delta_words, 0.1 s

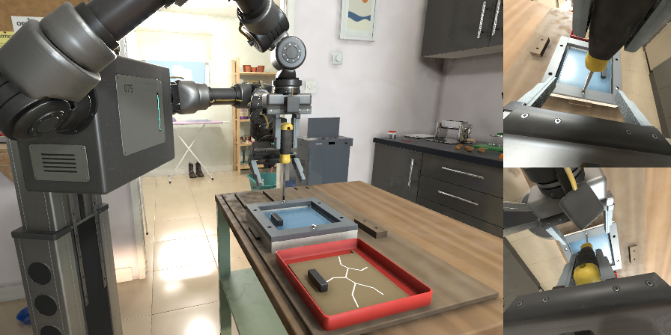R 85 110 721, 0 100 -1, 97 0 24, 32. L 77 209 739, 23 62 -75, -96 0 -29, 110. Base. Camera 1216, 0 23 97, 100 0 0

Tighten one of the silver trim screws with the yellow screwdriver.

R left 1 down 3 away 1 cw 31 close 32 L right 1 B500500500
